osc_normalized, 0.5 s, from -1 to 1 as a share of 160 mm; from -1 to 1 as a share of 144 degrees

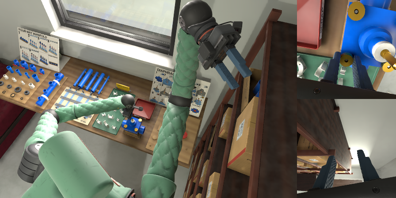R 423 -305 1091, -63 -76 -13, 4 -19 98, 40. L 654 186 116, 0 0 -100, -100 -6 0, 23. Base. Camera 46 -250 1482, 49 23 -84, 44 -90 1

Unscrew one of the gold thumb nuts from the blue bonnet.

[0.000, 0.000, 0.000, 0.000, 0.000, 0.000, 0.26, -0.001, 0.000, 0.003, -0.001, 0.001, -0.003, 0.30, 0.000, 0.000, 0.000]
